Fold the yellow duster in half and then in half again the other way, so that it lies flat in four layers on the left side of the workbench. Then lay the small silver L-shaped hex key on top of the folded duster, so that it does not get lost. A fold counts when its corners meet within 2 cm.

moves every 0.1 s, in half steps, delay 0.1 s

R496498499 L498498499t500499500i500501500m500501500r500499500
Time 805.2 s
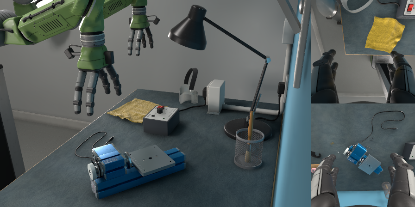C522 R458576452500600500539500592126t518426647i518574647m482574647r482426647e387530478 L481576603500600500461500408126t518574647i518426647m482426647r482574647e408537595

L498506478502504499500t500494500i500506500m500506500r500494500
L496520445501510498500t500488500i500512500m500512500r500488500
R498500499 L493528421503514497500t500489500i500511500m500511500r500489500
R498500499 L494530414504516499500t500491500i500511500m500511500r500489500
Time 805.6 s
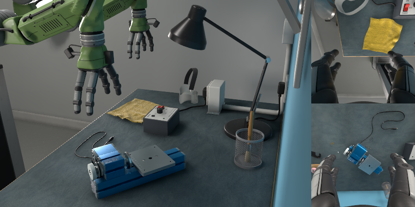C522 R458576452500600500539500592126t518426647i518574647m482574647r482426647e387530478 L481579595501600501456502410113t518564647i518435647m482435647r482564647e407539593

L494530414504516499500t500494500i500511500m500511500r500489500
L494530416501516498500t500495500i500510500m500510500r500490500
L495530418501516498500t500495500i500504500m500504500r500496500
L496528422501514498500t500493500i500503500m500503500r500497500
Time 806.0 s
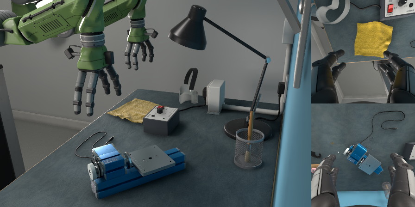C522 R458576452500600500539500592126t518426647i518574647m482574647r482426647e387530478 L480586574503600504444505417091t518555647i518448647m482448647r482552647e405545585

L496520443501510498500t500499500i500508500m500508500r500492500
L495510470t500489500i500525498m500525498r500475498
Lt500499500i500499500m500499500r500501500
Lt500500499i500492500m500492500r500508500
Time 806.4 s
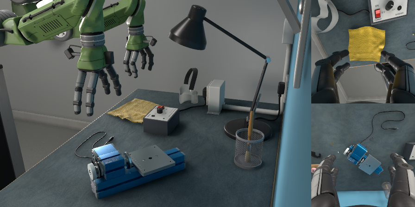C522 R458576452500600500539500592126t518426647i518574647m482574647r482426647e387530478 L480589566504600505441506420069t518547647i518463646m482463646r482537646e405546582

L497498503500502500500
Lt500501500
Lt500498501i500500499m500500499r500500499
L492508494t500492500i500506500m500506500r500494500
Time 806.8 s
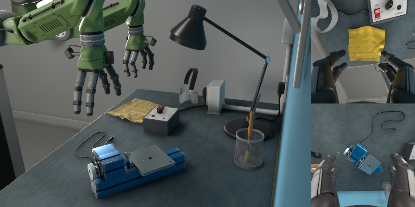C522 R458576452500600500539500592126t518426647i518574647m482574647r482426647e387530478 L480589566504600505440506420084t518550647i518451647m482451647r482549647e405546582

L483526486t500487500i500512500m500512500r500488500
L476538482i500512500m500512500r500488500
L474540483t500493500i500512500m500512500r500488500
L473540481t500491500i500512500m500512500r500488500
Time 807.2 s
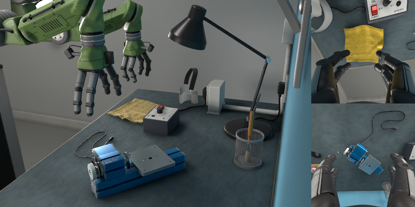C522 R458576452500600500539500592126t518426647i518574647m482574647r482426647e387530478 L476596563504600505440506420057t518537647i518464647m482464647r482536647e401551581

L474540483t500498500i500501500m500501500r500499500
L475540480t500490498i500513497m500513497r500487497
L475540480t500497500i500503500m500503500r500497500
L475540480t500495500i500504500m500504500r500496500
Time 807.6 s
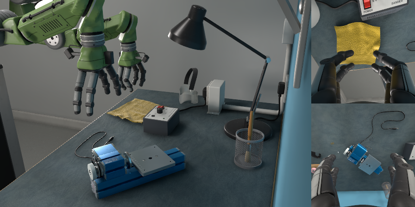C522 R458576452500600500539500592126t518426647i518574647m482574647r482426647e387530478 L472604559504600505440506420040t518529646i518473645m482473645r482527645e398554581

L474540483t500493499i500509499m500509499r500491499
L474540483t500481494i500526491m500526491r500474491
L476540482t500496499i500505499m500505499r500494499
L477542484t500507502i500490503m500490503r500510503
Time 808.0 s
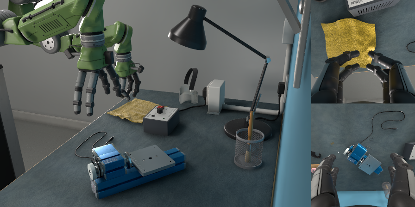C522 R458576452500600500539500592126t518426647i518574647m482574647r482426647e387530478 L467613555503600505440506420011t518516643i518489642m482489642r482511642e393558581

L478542483
L482544487
L484542488
L487542491
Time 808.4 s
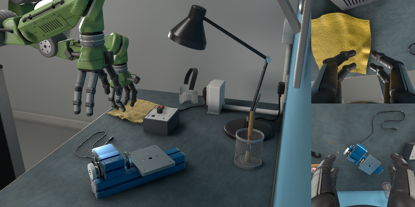C522 R458576452500600500539500592126t518426647i518574647m482574647r482426647e387530478 L462624551503600505440506420036t518526646i518474647m482474647r482525647e390563581

L490538493
L493534496
L496528499
L498518501
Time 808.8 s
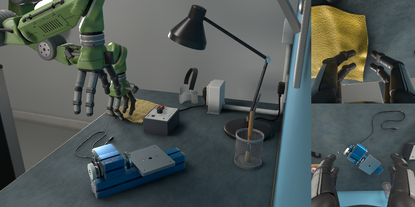C522 R458576452500600500539500592126t518426647i518574647m482574647r482426647e387530478 L461632550503600505440506420036t518526646i518474647m482474647r482526647e389566581

L498506501
hold
hold
Lt500498501i500503500m500503500r500498501
Lt500496500i500505500m500505500r500496500
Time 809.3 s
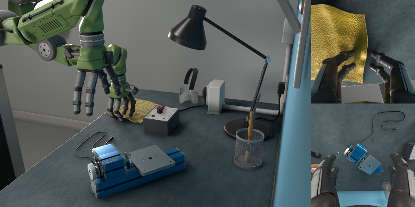C522 R458576452500600500539500592126t518426647i518574647m482574647r482426647e387530478 L461632550504600505440506420036t518526646i518474647m482474647r482525646e389566581

Lt500496500
Lt500495500i500505500m500505500r500495500
Lt500496500i500505500m500505500
Lt500496500i500505500m500505500r500496500
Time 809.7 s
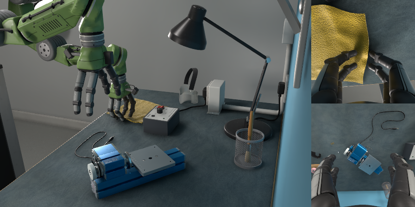C522 R458576452500600500539500592126t518426647i518574647m482574647r482426647e387530478 L461632550504600505440506420026t518520646i518479647m482478647r482520646e389566581

Lt500495500i500506500m500505500r500496500
Li500506500m500506500r500496500
Lt500495500i500506499r500496500
R498498501 Lt500495500i500507499m500506499r500496500
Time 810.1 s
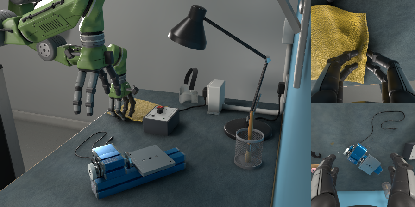C522 R458576452500600500539500592126t518426647i518574647m482574647r482426647e387530478 L462632550504600505440507420017t518515646i518482647m482481647r482516646e389566581

Lt500495500m500502499r500496500
Lt500495500i500506500r500496500
Lt500495500i500505500r500495500
Lt500495500i500501500m500501500r500495500
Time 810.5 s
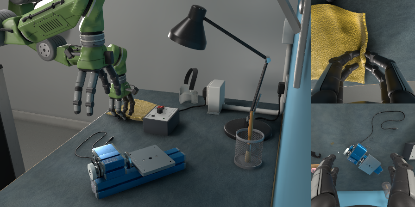C522 R458576452500600500539500592126t518426647i518574647m482574647r482426647e387530478 L461632550504600505440507420008t518509647i518486647m482482647r482512646e389566581

Lt500495500r500495500
Lt500495500r500495500
Lt500494500r500495500
Lr500495500
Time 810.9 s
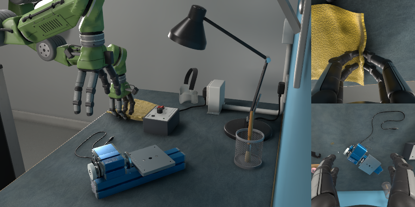C522 R458576452500600500539500592126t518426647i518574647m482574647r482426647e387530478 L461632550504600505440507420004t518505647i518485647m482481647r482506647e389566581

Lr500495500
Lt500491496i500512496m500511497r500491496
Lt500480488i500529486m500527488r500477485
Lt500471480i500542474m500539477r500466473
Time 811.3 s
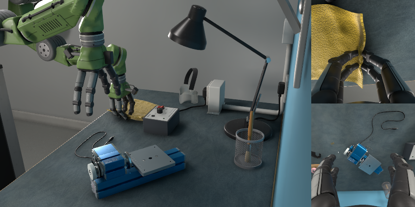C522 R458576452500600500539500592126t518426647i518574647m482574647r482426647e387530478 L461632550504600505440507420001t518502647i518485647m482484646r482501646e389566581

L496502501t500470479i500543472m500541475r500464471
L493488498497500503500m500540475r500464471
L492472494493500506500
L495460497493500506500
L499460504493500504500
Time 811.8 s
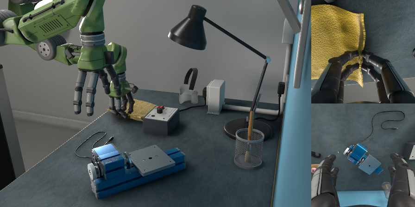C522 R458576452500600500539500592126t518426647i518574647m482574647r482426647e387530478 L460628549502600502440503420000t518501647i518485646m482485646r482501645e389564581

L506462513
L512464519
L519464528
L522468531501500502500
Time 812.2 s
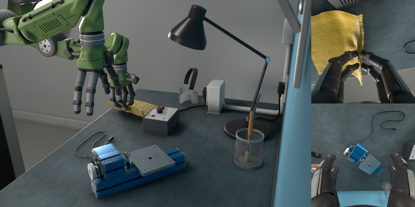C522 R458575452500600500539500592126t518426647i518574647m482574647r482426647e387530478 L462621551501600500440500420000t518501647i518485646m482485646r482501645e390562582

L514480521
L505492509
hold
hold
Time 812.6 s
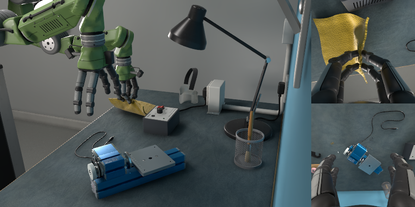C522 R458576452500600500539500592126t518426647i518574647m482574647r482426647e387530478 L465617556500600500440500420000t518501647i518485646m482485646r482501645e392559582

L498498501
hold
L498498501
hold
hold
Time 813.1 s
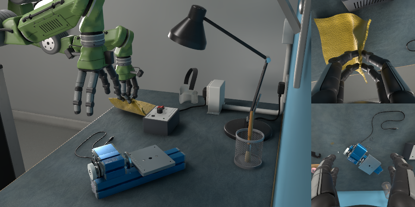C522 R458576452500600500539500592126t518426647i518574647m482574647r482426647e387530478 L465617556500600500440500420000t518501647i518485646m482485646r482501645e392559582

hold
hold
hold
L498498501
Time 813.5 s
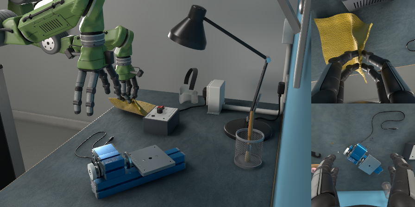C522 R458576452500600500539500592126t518426647i518574647m482574647r482426647e387530478 L465617556500600500440500420000t518501647i518485646m482485646r482501645e392559582

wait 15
Lm500539476
hold
hold
hold
hold
hold
hold
hold
hold
hold
hold
hold
hold
hold
L515496523500504500500
L532496545500508500500
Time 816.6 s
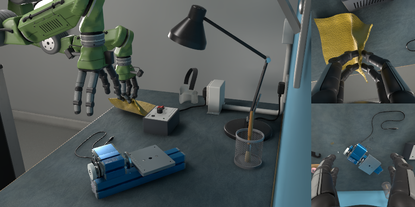C522 R458576452500600500539500592126t518426647i518574647m482574647r482426647e387530478 L465617556500600500440500420000t519501647i518485646m482485645r482501645e392559582

L538500551500510500500
L537506549499508498500
L537510548
L532512547
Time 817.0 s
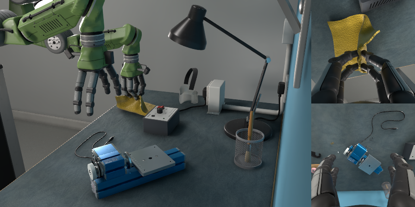C522 R458576452500600500539500592126t518426647i518574647m482574647r482426647e387530478 L474618567500600499435499424000t519501647i518485646m482485645r482501645e399559585

L529516542
L527522536
L524524533
L521524529502502499500
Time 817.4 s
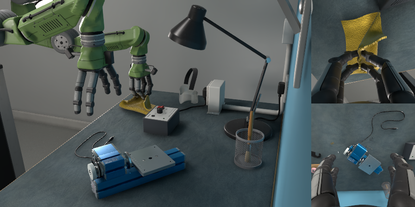C522 R458576452500600500539500592126t518426647i518574647m482574647r482426647e387530478 L481622576500600499435499424000t519501647i518485646m482485645r482501645e405560587

L517524524
L514522519
L506514513
L500506506
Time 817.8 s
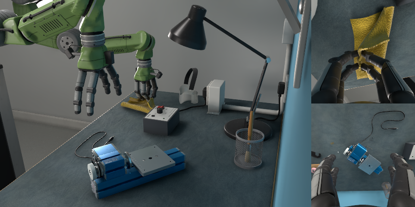C522 R458576452500600500539500592126t518426647i518574647m482574647r482426647e387530478 L485627580499600500434500424000t519501647i518485646m482485645r482501645e408561588

hold
hold
hold
hold
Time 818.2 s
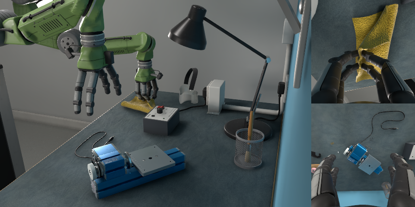C522 R458576452500600500539500592126t518426647i518574647m482574647r482426647e387530478 L485628581500600500435500424000t519501647i518485646m482485645r482501645e408562588

Lt500471480i500542474r500465472
Lt500483488i500532483m500529485r500477483
Lt500506497i500509496m500507497r500503497
Lt500522500i500491500m500491501r500522501
Lt500523500i500486500m500487501r500525501
Lt500519501i500484502m500485502r500522502
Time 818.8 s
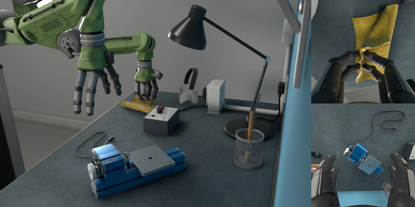C522 R458576452500600500539500592126t518426647i518574647m482574647r482426647e387530478 L485628581500600500434500424007t519510645i518487645m482486645r482508645e408562588

Lt500507500i500493501m500493501r500510501
Lt500501500m500498500r500502500
L498498501t500498500i500501500m500501500r500499500
L501496504
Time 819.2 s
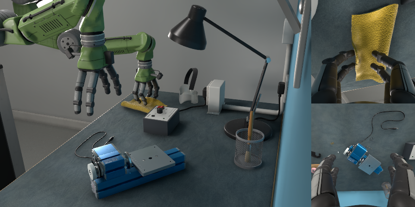C522 R458576452500600500539500592126t518426647i518574647m482574647r482426647e387530478 L485628581500600500434500424038t519527646i518473647m482473646r482527647e408562588

L504492507
L504494505
hold
hold
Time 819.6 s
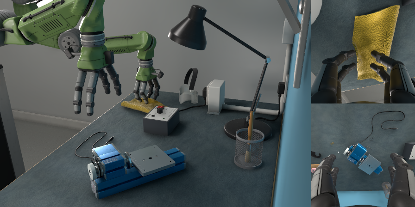C522 R458576452500600500539500592126t518426647i518574647m482574647r482426647e387530478 L486627582500600500434500424036t519526646i518474647m482474646r482527647e409561588

L498498501
L499496502
L505488509
L510478514e514496504
L509468516
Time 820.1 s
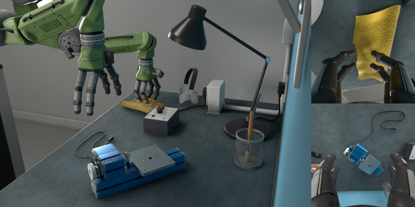C522 R458576452500600500539500592126t518426647i518574647m482574647r482426647e387530478 L487626583500600500434500424036t519526646i518474647m482474646r482526647e409561588

L506464513
L500462508499512498500
L495466506499524498500
L489472505501532498500
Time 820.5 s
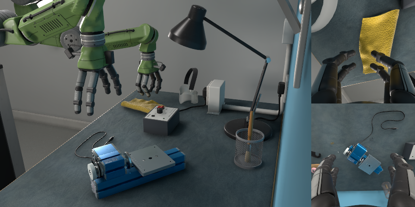C522 R458576452500600500539500592126t518426647i518574647m482574647r482426647e387530478 L488618586501600500430500429036t519526646i518474647m482474646r482526647e410558590

L487476504501536498500
L487480504499536498500
L487484504499536498500
L485484505501536498500
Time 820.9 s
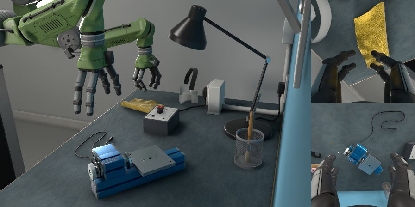C522 R458576452500600500539500592126t518426647i518574647m482574647r482426647e387530478 L486614587503600500414502449036t519526646i518474647m482474646r482526647e407559590

L484484503501538498500
L484482503499538498500
L484482503499536498500
L484482503499536498500
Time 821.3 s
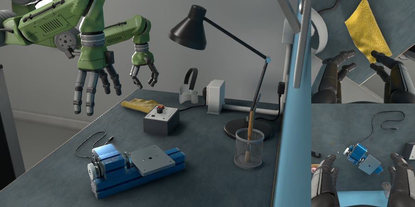C522 R458576452500600500539500592126t518426647i518574647m482574647r482426647e387530478 L484611587505600499404504472036t519526646i518474647m482474646r482526647e404560590

L487484504501536498500
L485484505501538498500
L486482502499538496500
L484484503499536498500
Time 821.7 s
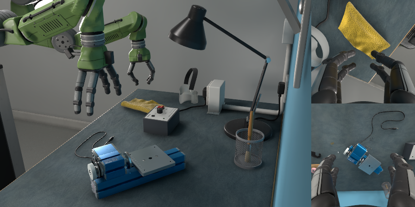C522 R458576452500600500539500592126t518426647i518574647m482574647r482426647e387530478 L481607588506600498400506500036t519526646i518474647m482474646r482526647e401560591

L484484503499536498500
L485484505501536498500
L487482504501536498500
L485484505499536498500
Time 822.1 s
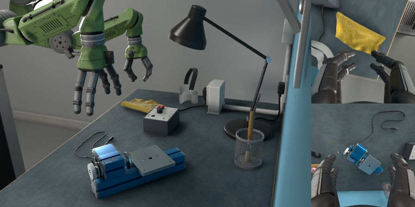C522 R458576452500600500539500592126t518426647i518574647m482574647r482426647e387530478 L478604589508600496405509530036t519526646i518474647m482474646r482526647e397561591

L484484503499536498500
L486484502501536498500
L488484501501532498500
L490490501499522498500
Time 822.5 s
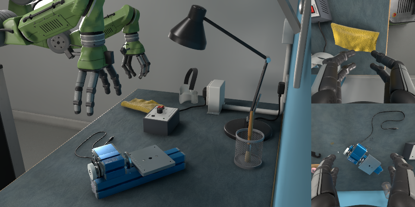C522 R458576452500600500539500592126t518426647i518574647m482574647r482426647e387530478 L475600589509599494417510555036t519526646i518474647m482474646r482526647e395561592

L494496502
L496498501500502500500
L498498501
hold
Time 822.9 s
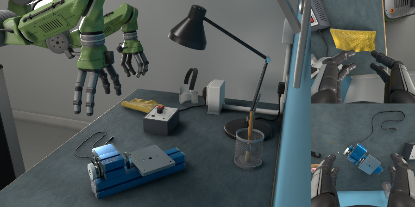C522 R458576452500600500539500592126t518426647i518574647m482574647r482426647e387530478 L474599590509599493421511560036t519526646i518474647m482474646r482526647e395561592

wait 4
L496498499
Le508510500
hold
hold
hold
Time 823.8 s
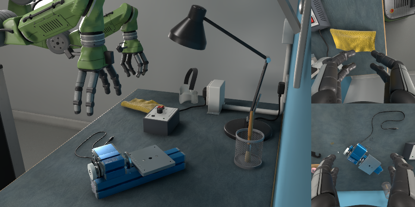C522 R458576452500600500539500592126t518426647i518574647m482574647r482426647e387530478 L474599589509599493421511560036t519526646i518474647m482474646r482526647e395562592

L484538503500502500500
L470576505500504500500
L466588504500504500500
L472582504500504500500
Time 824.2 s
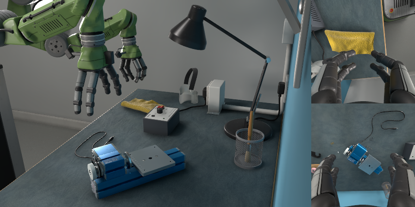C522 R458576452500600500539500592126t518426647i518574647m482574647r482426647e387530478 L470610590508599493422511562036t519526646i518474647m482474646r482526647e389568592

L478574502
L484562503
L488552501
L492544500
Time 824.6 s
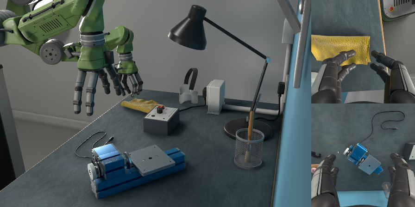C522 R458576452500600500539500592126t518426647i518574647m482574647r482426647e387530478 L466625591508599493423510563036t519526646i518474647m482474646r482526647e385574592

L494536500
L496528501
L498514501
hold
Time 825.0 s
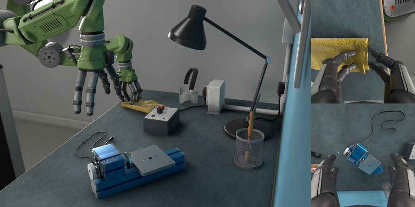C522 R458576452500600500539500592126t518426647i518574647m482574647r482426647e387530478 L466632591508599493423511563036t519526646i518474647m482474646r482526646e384576592

Le498512501
hold
hold
Lt500498500i500503500m500502500r500498500
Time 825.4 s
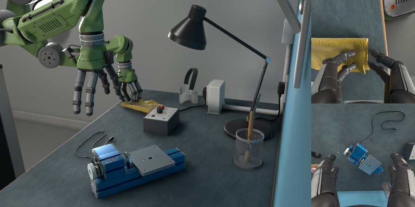C522 R458576452500600500539500592126t518426647i518574647m482574647r482426647e387530478 L466632591508599493423511563036t519526646i518474646m482474646r482526646e384577592

Lt500496500i500505500m500504500r500496500
hold
L496508501t500496500i500505500m500505500r500496500
Lt500496501i500505500r500496501
Li500506500m500505500
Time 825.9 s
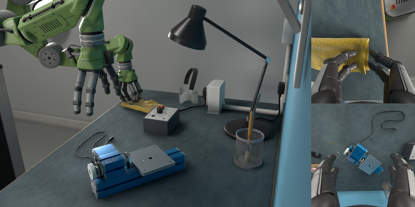C522 R458576452500600500539500592126t518426647i518574647m482574647r482426647e387530478 L466632590509599493423511563030t519522646i518476647m482476646r482522646e384577592

L494508502t500496500m500505500r500496500
Lt500495500i500506500m500505500r500495500
Lt500495500i500507499m500506500r500495500
Lt500495500i500504499r500495500
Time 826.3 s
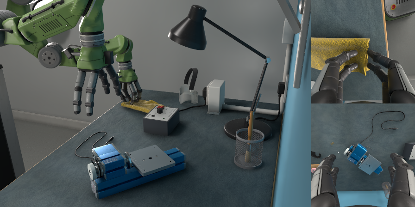C522 R458576452500600500539500592126t518426647i518574647m482574647r482426647e387530478 L466632590509599493423512563022t519517647i518479647m482479647r482518647e384577592

Lt500495500i500502499m500506499r500495500
Lt500495500m500502499r500495500
Lt500495500r500495500
Lt500495500i500501500r500494500
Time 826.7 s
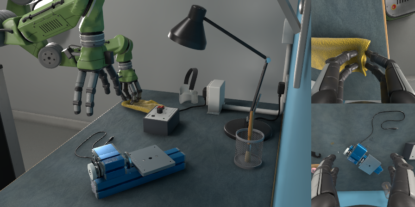C522 R458576452500600500539500592126t518426647i518574647m482574647r482426647e387530478 L466632590509599493423512563015t519510647i518479647m482480647r482511647e384577592

Lt500495500i500501500m500501500r500494500
Lt500495500r500494500
Lt500494500i500501500m500501500r500494500
Lt500498499i500502499m500502499r500498499
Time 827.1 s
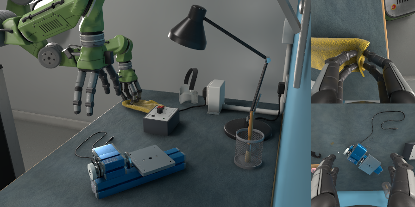C522 R458576452500600500539500592126t518426647i518574647m482574647r482426647e387530478 L466632590509599493423512563011t519505647i518478647m482479647r482506647e384577592

L494508502501500502500t500488493i500519493m500519493r500482490
Lt500478486i500535483m500535483r500468478
L492504502503500503500t500474481i500543475m500543475r500463470
L486494508507500508500t500476483i500541477m500541476r500464472
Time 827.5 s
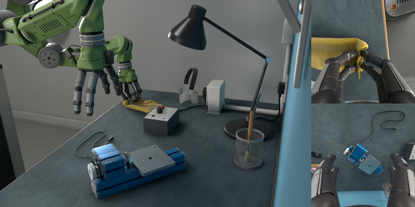C522 R458576452500600500539500592126t518426647i518574647m482574647r482426647e387530478 L466632590509599492423512563001t518499644i518482645m482482646r482500645e383577592

L478484517511500516500i500540477
L473478521514500519500
L473476521516500518500
L473478521513500517500
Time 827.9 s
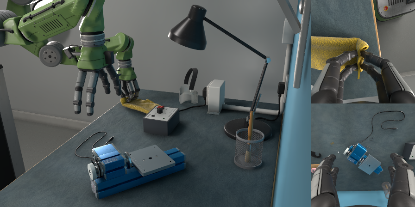C522 R458576452500600500539500592126t518426647i518574647m482574647r482426647e387530478 L462629594499600501422499563000t518499644i518483645m482484645r482500645e386574592

L478476517513500515500
L486476510510500512500r500464471
L496476501507500508500
L508474491504500505500
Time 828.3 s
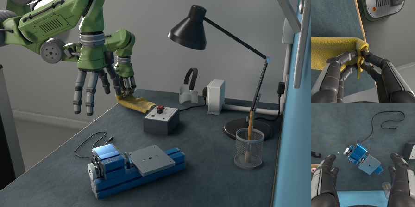C522 R458576452500600500539500592126t518426647i518574647m482574647r482426647e387530478 L458624597490599508423487563000t518499644i518483645m482484645r482501645e387571591

L520472484
L528472475
L531474472
L522482481
